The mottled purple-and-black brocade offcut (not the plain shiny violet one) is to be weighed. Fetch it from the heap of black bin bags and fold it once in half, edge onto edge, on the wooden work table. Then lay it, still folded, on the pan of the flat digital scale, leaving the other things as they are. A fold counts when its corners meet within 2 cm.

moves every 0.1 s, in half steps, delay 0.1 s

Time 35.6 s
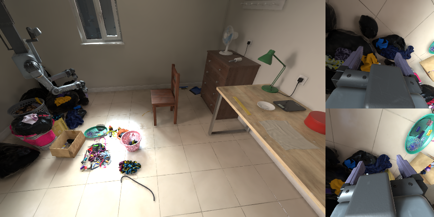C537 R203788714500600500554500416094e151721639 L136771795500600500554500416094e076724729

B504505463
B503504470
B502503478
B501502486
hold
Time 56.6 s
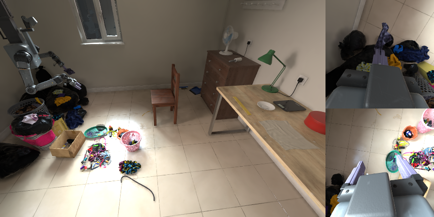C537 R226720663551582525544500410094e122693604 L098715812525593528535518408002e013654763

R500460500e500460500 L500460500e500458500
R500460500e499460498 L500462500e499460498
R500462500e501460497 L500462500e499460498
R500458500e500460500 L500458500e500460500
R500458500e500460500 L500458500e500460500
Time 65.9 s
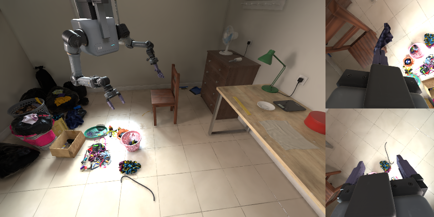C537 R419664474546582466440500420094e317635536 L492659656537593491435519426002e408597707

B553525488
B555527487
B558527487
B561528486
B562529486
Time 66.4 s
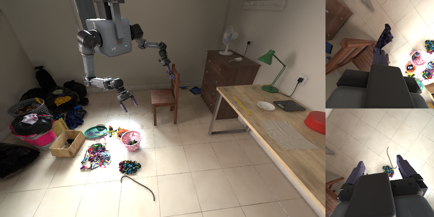C537 R447664463544582464436500423094e349635531 L529659642536593489431519430002e448597697

B563530485
B565530485
B566530485
B567531485
B566531484
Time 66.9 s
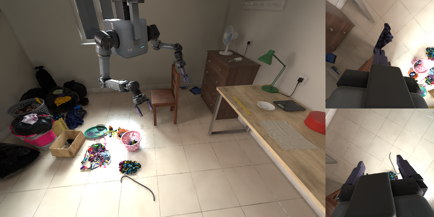C537 R479664450542582461432500427094e384635524 L571659623535593487427519434002e493597684

B566531484
B566531485
B566530485
B565530485
B564530485
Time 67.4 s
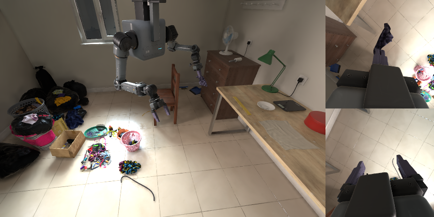C537 R509664435540582459428500431094e420635514 L612659602535593485424519438002e537597667

B562529486
B560528486
B558527487
B556526487
B553525488
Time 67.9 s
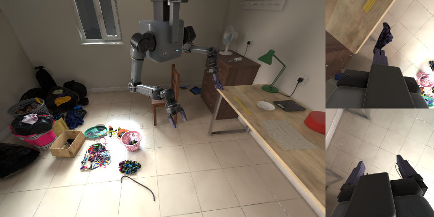C537 R536664419537582457424500435094e451635503 L647659581534593483420519442002e577597650

B550523488
B547522489
B543521490
B540519491
B537517492
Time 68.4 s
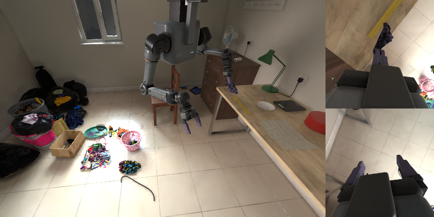C537 R557664407535582455422500438094e475635494 L674659564533593482418519446002e607597635

B533515492
B529514493
B524512494
B520510495
B516507496
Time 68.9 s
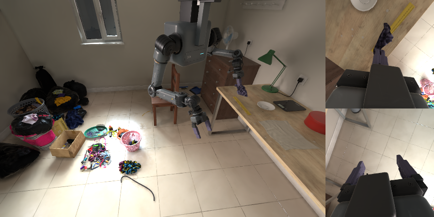C537 R569664398534582455420500440094e489635488 L690659553533593481417519448002e624597626

B511505498
B507503499
hold
hold
hold
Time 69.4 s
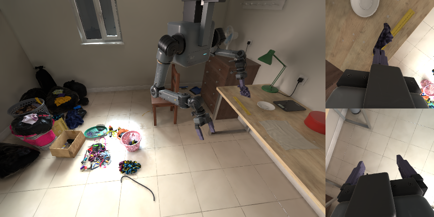C537 R571664396534582454420500440094e492635486 L693659550532593481417519448002e628597624

hold
hold
hold
hold
hold
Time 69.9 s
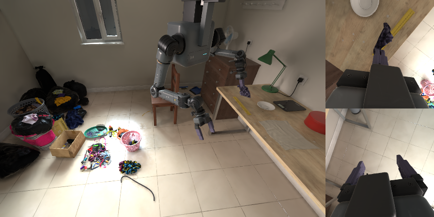C537 R571664397534582454420500440094e492635486 L693659550532593481417519448002e628597624

hold
hold
hold
hold
L505516504498500505500
L510532510497500511500
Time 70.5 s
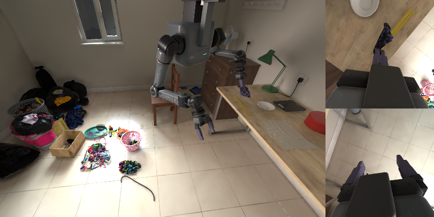C537 R571664397534582454420500440094e492635486 L693660550532593481416518448002e628597623

L516546516495500516500
L518554520495500519500
L520552519496500518500
L522546520497500515500
L524534519
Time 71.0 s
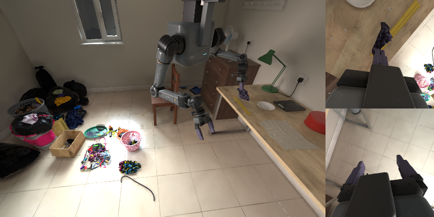C537 R571664397534582454420500440094e492635486 L698673555517596477415503448002e634599620

L524522519499500503500
L523516517
L527514515
L528516517
L528516517
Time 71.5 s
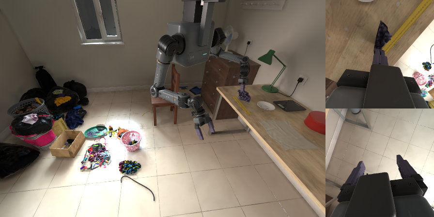C537 R571664397534582454420500440094e492635486 L705679560514596476415500448002e637599619

L528514517
L529512516
L528514514504500503500
L529512511506500503500
L532512508506500503500
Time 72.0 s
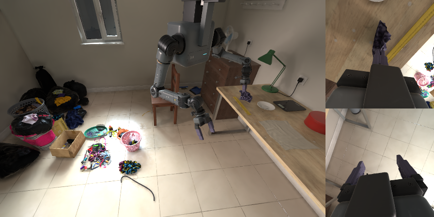C537 R571664397534582454420500440094e492635486 L713683564513597478415500448002e644599616

L531512506507500505500
L531510503510500506500
L533510502513500507500
L532510500513500507500
L531508499511500508500
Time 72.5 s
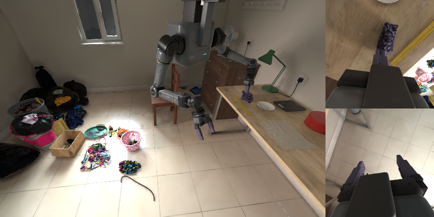C537 R571664397534582454420500440094e492635486 L722686565508599487415500448002e657596608

L530508497511500508500
L532506496510500506500
L534506495510500506500
L532506496509500504500
L528504496506500503500
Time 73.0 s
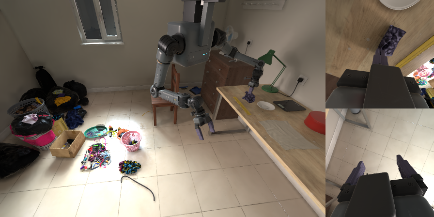C537 R571664397534582454420500440094e492635486 L731688564502600497415500448002e669596596

L520502498506500503500
L511502499
hold
hold
L500500500
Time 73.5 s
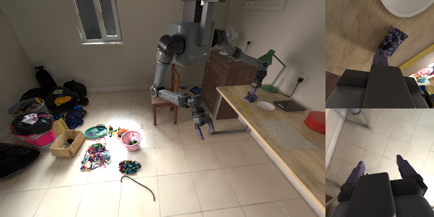C537 R571664397534582454420500440094e492635486 L735689564500600500415500448002e672596592

hold
L497504495
L494508490500496500500
L491514484498494501500
L489516481498494501500
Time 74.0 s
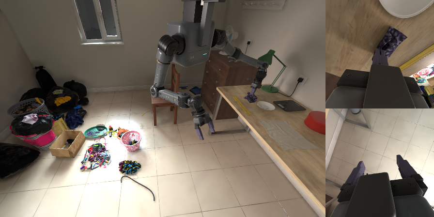C537 R571664397534582454420500440094e492635486 L733691561500600500416500446002e671597591

L488518482500494500500
L489520483500494500500
L490520485500492500500
L490522487500494500500
L491526489500496500500
